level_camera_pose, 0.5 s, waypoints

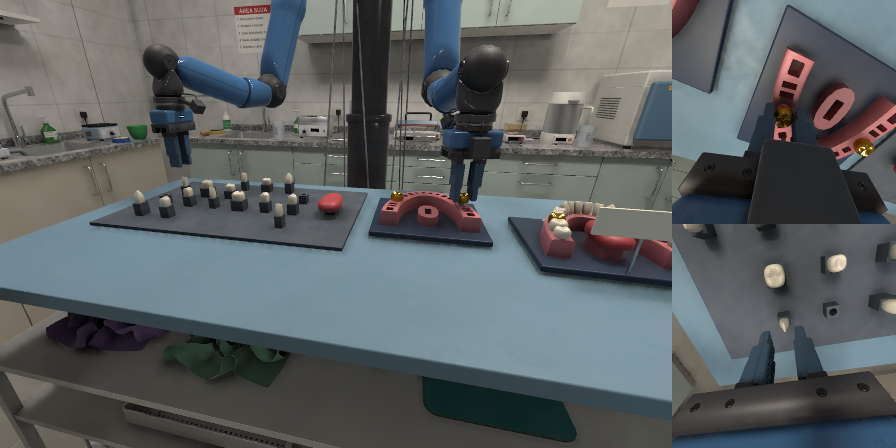R -395 154 793, 0 100 0, -22 0 -97, 27. L 254 183 597, 1 100 0, -100 1 -3, 24. Base. Camera 1151, 0 38 92, 100 0 0
R401538448500600500478500403027 L564546399501600500400501497024 B500500500

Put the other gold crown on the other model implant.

L564547399499600499400499497039
